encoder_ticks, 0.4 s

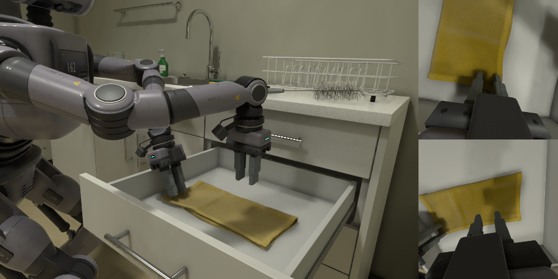R joints 73 23 -55 51 62 -95 -23, 609 -262 738, 7 6 -100, 68 -74 0, 28. L joints 87 -13 -114 71 74 -50 51, 441 -160 655, 30 -29 -91, -70 -72 0, 25. Torso joints 200. Camera 432 -877 998, 13 96 -26, 99 -12 5
2874,2315,1419,2623,2754,969,1789,28,3035,1894,753,2859,2892,1483,2630,25,200

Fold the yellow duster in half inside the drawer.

2870,2314,1418,2621,2752,974,1788,28,3015,1888,740,2839,2881,1495,2628,25,204
